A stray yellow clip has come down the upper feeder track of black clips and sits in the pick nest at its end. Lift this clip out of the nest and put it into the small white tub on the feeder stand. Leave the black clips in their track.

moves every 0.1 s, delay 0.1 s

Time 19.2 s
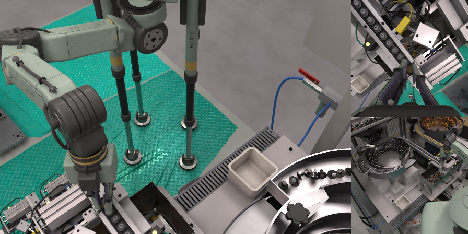C553 R462666321502599483400502497013e409636400

R499502500
hold
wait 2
R501501500
R501503500
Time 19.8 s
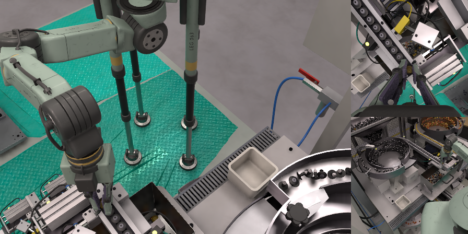C553 R461666321504598483400504497013e408637400

R500504501
R500505501
hold
R501505500501500500497
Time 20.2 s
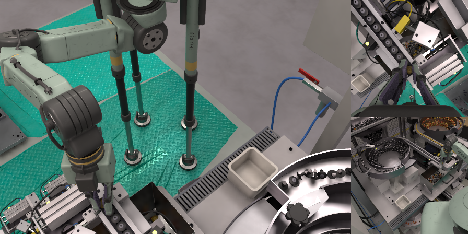C553 R461666322504598482400504497013e408638400

hold
R500505500500500500497
R500505500
hold
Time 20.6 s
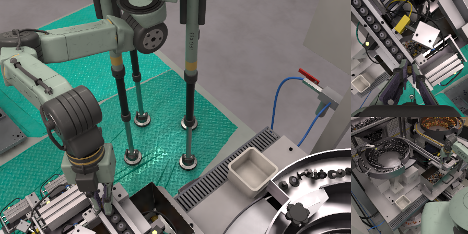C553 R461666322504598482400504497010e408638400

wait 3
R500504500
R500503500
R501502500
R501501500
R500501500501500500497
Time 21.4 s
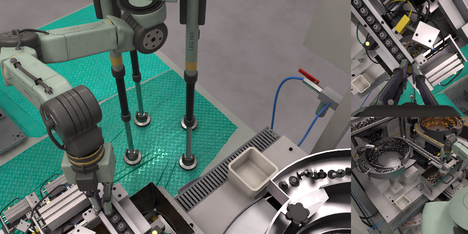C553 R461666322504598482400504497010e408638400

hold
R500501500500500500500
R500500500
R500498499
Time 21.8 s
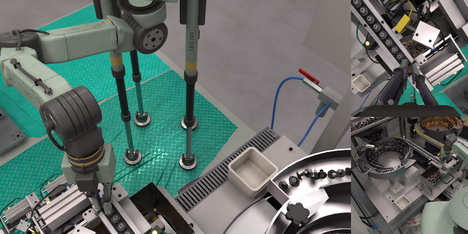C553 R461666322504598483400504497009e408638400

R500498499
R501500499
R501499500500500500506
R500500500
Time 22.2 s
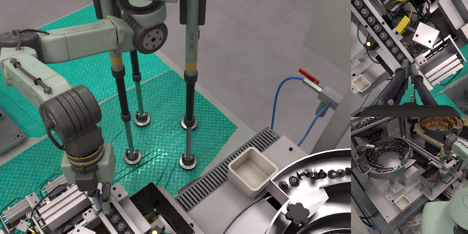C553 R462666321504598483400504497003e409638400

hold
hold
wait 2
R500499500
R500498501
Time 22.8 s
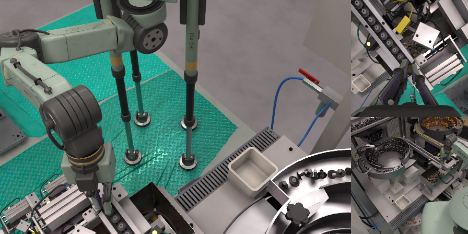C553 R462666321504598483400504497009e409638400

hold
R500500500500500500504
R499501498
hold
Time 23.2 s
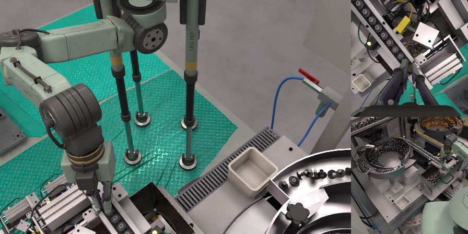C553 R462665322504598483400504497010e409637400

R500502499
R500503500
R499503500
R499502499
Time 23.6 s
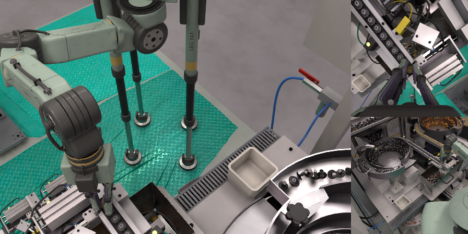C553 R461666321504598483400504497013e409638400

hold
R500501500
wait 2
R500501500500500500496
hold
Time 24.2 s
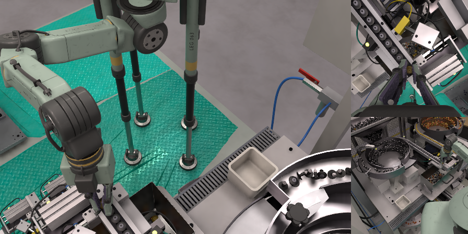C553 R461666321505598483400504497013e409638400

hold
hold
hold
R500502500
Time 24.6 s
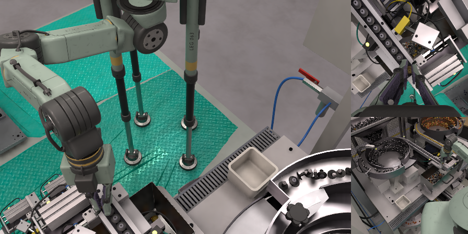C553 R461666321505598483400504497009e409638400

hold
hold
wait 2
R500503501
R501503501
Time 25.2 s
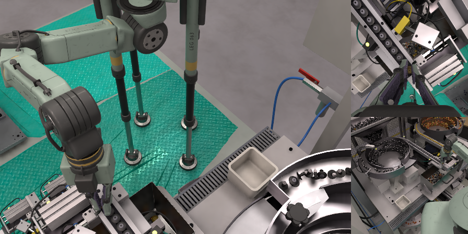C553 R461666321505598483400504497009e408638400

hold
hold
R501501500
R501498500
R501495499
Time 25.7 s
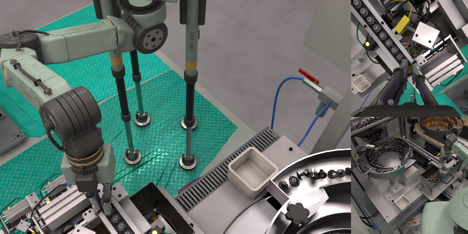C553 R461666321504598483400504497009e409638400

R500493499
R500492500
R500492500
R500500500
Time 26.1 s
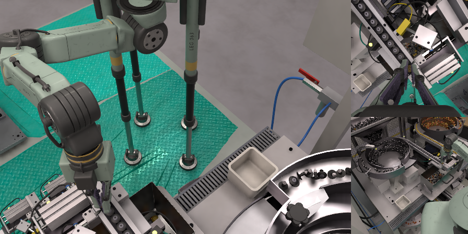C553 R461663321505598483400504497007e409637399

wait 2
R500500500
hold
R500500500500500500506
R500500500501495501500
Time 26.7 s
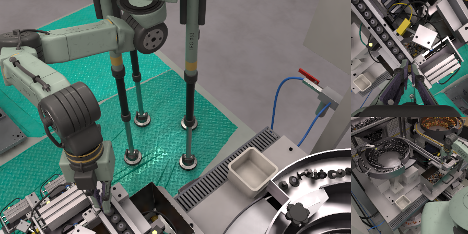C553 R461664321504598483400504497007e409637399

R500500500502488503500
R500500501504482504500
R500500502505477505500e508498492
R499500503506473506500e509487497
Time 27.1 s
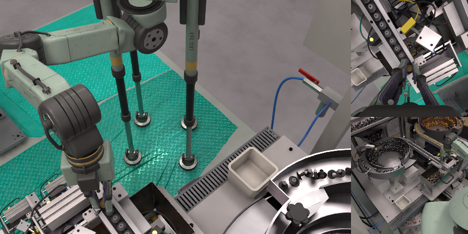C553 R461664321503599487402501482013e411638397

R498500503506473505500e509485498
R498500503506473504500
R499502502507473503500
R500503502507475503500e509499492
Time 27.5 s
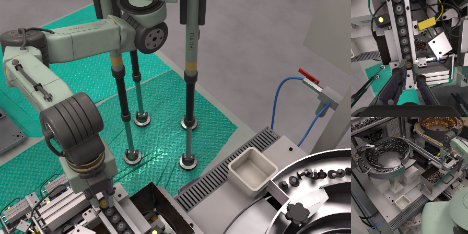C553 R461664323499600498420498440013e415634394

R500503501506478502500e508490497
R499502500504483501500
R499501499502489501500e504495499
R500501500502494501500
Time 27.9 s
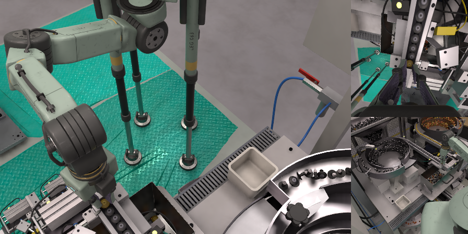C553 R461665323497600504439502421013e417632393

hold
R500500500500500500500
hold
hold
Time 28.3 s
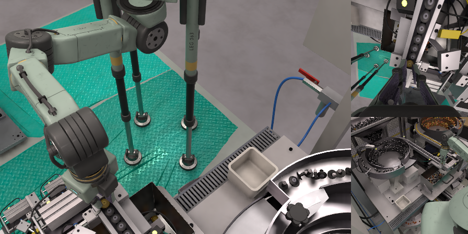C553 R461665323496600506443502418013e418631393

R500501500
R500504499
R500505499
R500505499
R500503500
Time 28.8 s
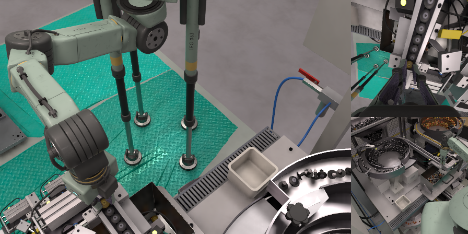C553 R461666323496600506443502418013e418632393

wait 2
R500501500
R500500500501502500500
R500499500501507501500
R500500501501512503500
